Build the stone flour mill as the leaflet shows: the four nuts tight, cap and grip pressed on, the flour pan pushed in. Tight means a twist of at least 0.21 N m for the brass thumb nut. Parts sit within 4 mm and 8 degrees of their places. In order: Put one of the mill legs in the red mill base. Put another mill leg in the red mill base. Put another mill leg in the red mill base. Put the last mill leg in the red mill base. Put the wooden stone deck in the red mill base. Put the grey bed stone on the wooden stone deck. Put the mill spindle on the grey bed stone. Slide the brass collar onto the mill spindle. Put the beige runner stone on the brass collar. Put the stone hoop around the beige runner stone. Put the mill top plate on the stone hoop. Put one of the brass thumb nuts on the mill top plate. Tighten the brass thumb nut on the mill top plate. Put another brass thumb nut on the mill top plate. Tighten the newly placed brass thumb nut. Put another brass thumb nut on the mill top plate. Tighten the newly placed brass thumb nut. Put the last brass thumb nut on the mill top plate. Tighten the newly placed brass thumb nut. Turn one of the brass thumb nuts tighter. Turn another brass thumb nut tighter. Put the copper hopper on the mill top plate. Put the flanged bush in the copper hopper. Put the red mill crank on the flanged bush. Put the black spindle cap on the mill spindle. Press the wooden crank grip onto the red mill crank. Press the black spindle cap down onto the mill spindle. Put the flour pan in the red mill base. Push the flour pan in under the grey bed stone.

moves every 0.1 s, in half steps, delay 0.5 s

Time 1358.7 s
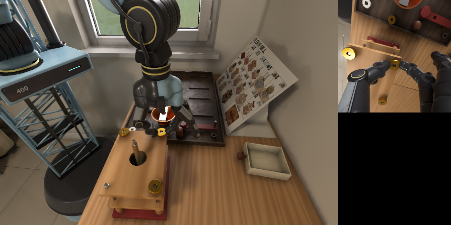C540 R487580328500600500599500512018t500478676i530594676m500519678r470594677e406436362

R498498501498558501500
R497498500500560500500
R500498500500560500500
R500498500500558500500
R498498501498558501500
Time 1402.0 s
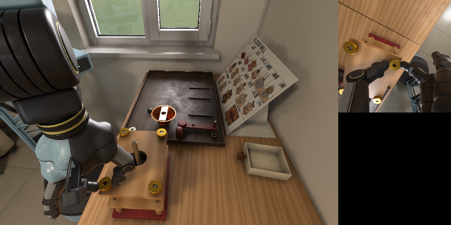C540 R458580290500600500403500477024t500475676i530596676m500523678r470604673e416439372

R500500500500558500500
R500500500500556500500
R500500500500556500500
R500500500500558500500
R500500500498558501500
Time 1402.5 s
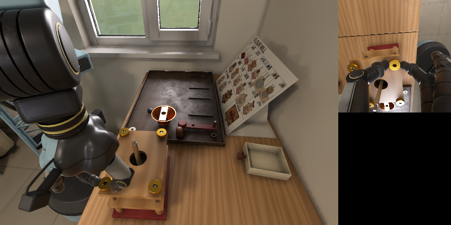C540 R458580290501600500404500528024t500475676i530596676m500523678r470604673e421442376

R500500500500558500500
R500500500500556500500
R500500500500550500500
R500500500500538500500
R498500501500520500500
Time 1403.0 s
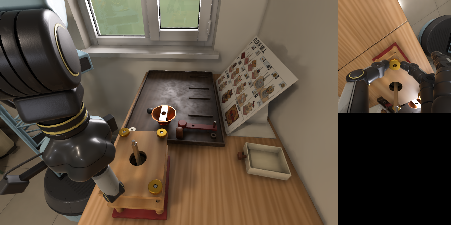C540 R458580290500600500431500572024t500475676i530596676m500523678r470604673e426445381

hold
hold
hold
R500500500t500505499m500493498r500503498
Rt500501500m500499500r500501500
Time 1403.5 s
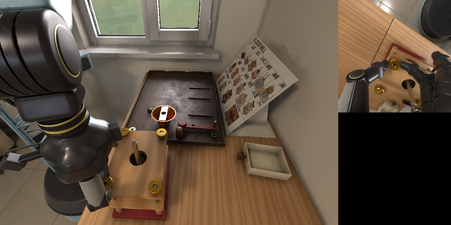C540 R458580290500600500467500594024t500475676i530596676m500523678r470604673e431449385

Rt500499500m500501500
hold
Rt500499500m500501500
Rt500499500m500501500r500498501
Rt500495500i500504498m500504500r500501500
Rr500503498
Ri500508496r500506497
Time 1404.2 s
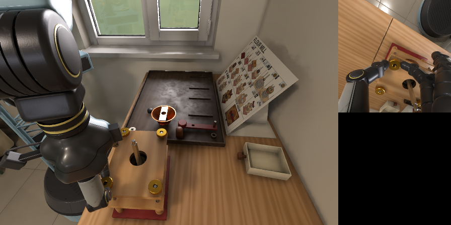C540 R458580290500600500467500595026t500474676i530596676m500524678r470603673e432449386

Ri500516491r500513491
R500500500500492500500i500516490m500501500e504504505
R500500500500472500500i500513491r500507495e510508510
R500500500500446500500i500506495r500506495
R500500500500422500500i500507494r500506495
R497498497500408500500r500506494
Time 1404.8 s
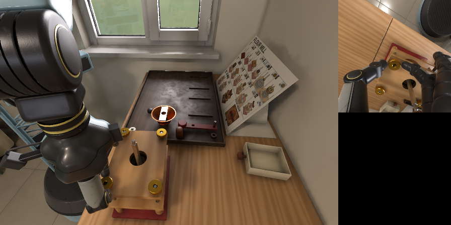C540 R458580291500600500467500595035t500469676i530600674m500528678r470606671e432449386

R499498498498400501500r500506495
R503498500498398501500
R501500502500398500500
R500498500500398500500
R500498500500398500500
